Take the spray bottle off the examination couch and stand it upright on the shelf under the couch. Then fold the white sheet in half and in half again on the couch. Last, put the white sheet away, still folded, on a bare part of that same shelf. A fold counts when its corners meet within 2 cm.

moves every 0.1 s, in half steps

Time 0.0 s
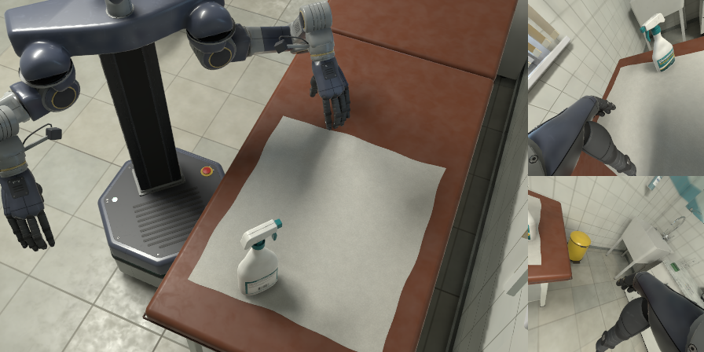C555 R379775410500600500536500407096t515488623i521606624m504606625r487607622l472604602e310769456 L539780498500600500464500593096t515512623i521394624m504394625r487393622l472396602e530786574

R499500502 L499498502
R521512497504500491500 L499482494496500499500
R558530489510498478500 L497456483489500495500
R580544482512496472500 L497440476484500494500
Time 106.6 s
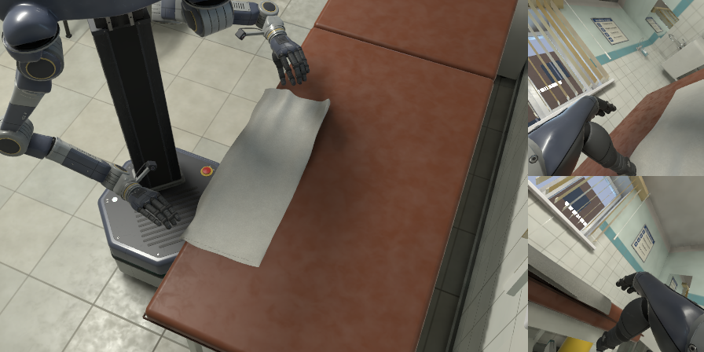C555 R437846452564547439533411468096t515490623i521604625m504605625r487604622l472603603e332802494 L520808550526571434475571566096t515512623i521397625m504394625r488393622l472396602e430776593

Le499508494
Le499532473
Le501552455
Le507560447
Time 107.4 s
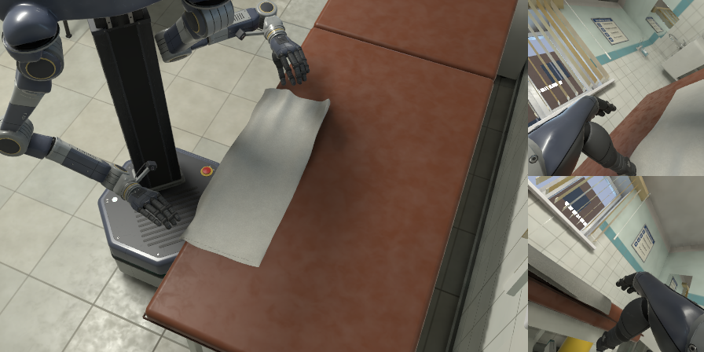C555 R437846452564547439533411468096t515490623i521604625m504605625r487604622l472603603e332802494 L520808550526570434475571566096t515512623i521397625m504394625r488393622l472396602e434795575

Le535548441
Le541542443
L499500494502502501500e540536448
L494502459508508503500e516520458
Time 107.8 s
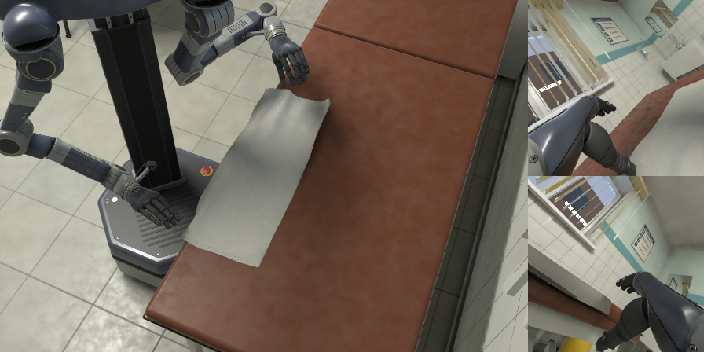C555 R437846452564547439533411468096t515490623i521604625m504605625r487604622l472603603e332802494 L520808548525571434475570567096t515512623i521397625m504394625r488393622l472396602e442804562

L485502418517514504500e492506468
L483502397519518503500
L482504391519520503500e485498480
L482504394519520503500e491498489
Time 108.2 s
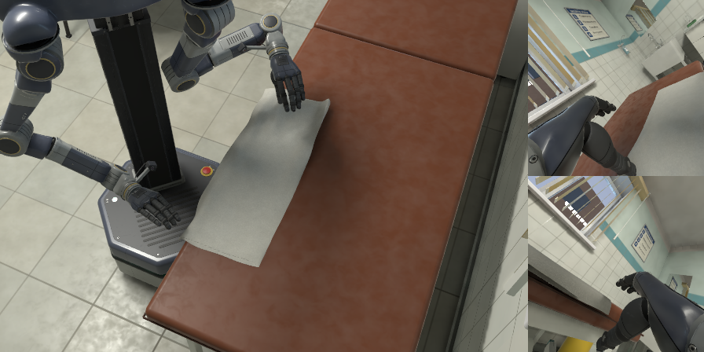C555 R437846451564547439533412467096t515490623i521604625m504605625r487604622l472603603e332802494 L515809526514581443483558580096t515512623i521397625m504394625r488393622l472396602e439805556

L482504394519520503500e494496506
L482504394519520503500
L481502393519520503500
L481502393519518503500
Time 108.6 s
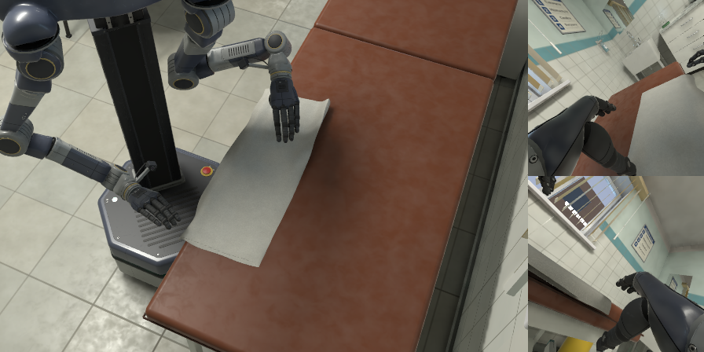C555 R437846451564547439533411468096t515490623i521604625m504605625r487604622l472603603e332802494 L511810503504590456495544589096t515512623i521397625m504394625r488393622l472396602e441805558

L482504391519518503500
L482504391519520503500
L482504391519520503500
L479506392519520503500
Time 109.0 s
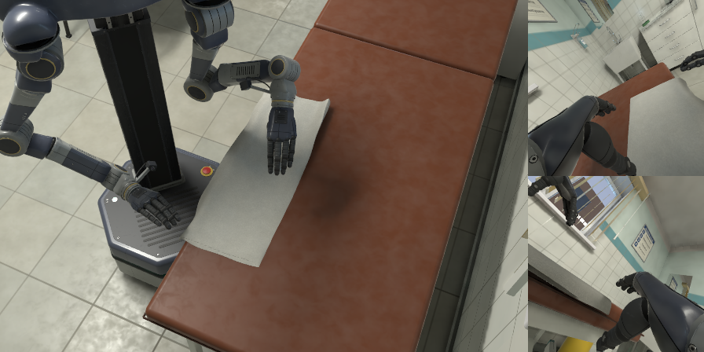C555 R437846451564547439533412467096t515490623i521604625m504605625r487604622l472603603e332802494 L507812479496595470507530595096t515512623i521397625m504394625r488393622l472396602e455810551

L479504392518520502500
L479504392518518502500
L479504392519518503500
L479504394519520503500
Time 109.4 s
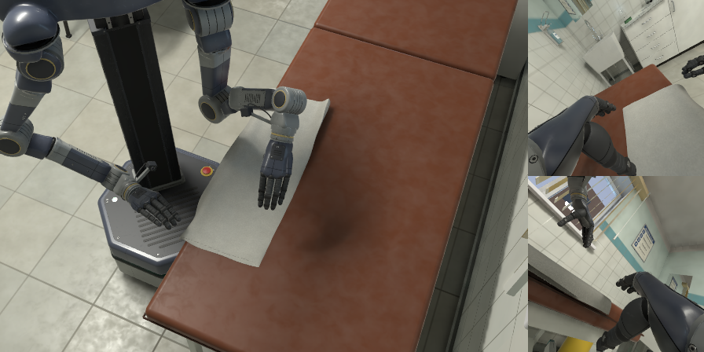C555 R437846451564547439533412467096t515490623i521604625m504605625r487604622l472603603e332802494 L502814456490599487521515597096t515512623i521396625m504394625r488393622l472396602e468811531

L481504396518518502500
L483504407516516501500
L485502422513514502500
L486502435511512502500
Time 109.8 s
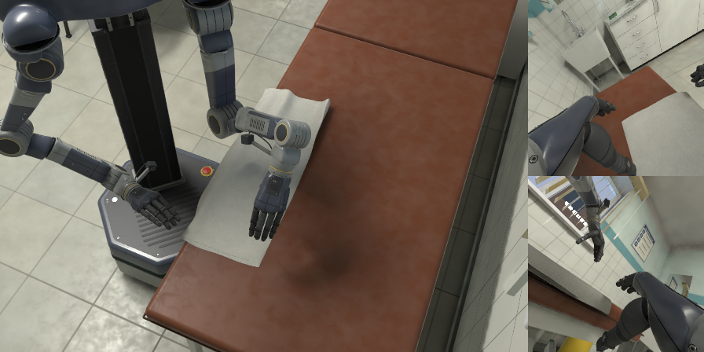C555 R437846451564547439533412467096t515490623i521604625m504605625r487604622l472603603e332802494 L499815437488599501532503595096t515512623i521396625m504394625r488393622l472396602e476806512

L488502443509510501500
L492502466506506502500
L498500489
hold
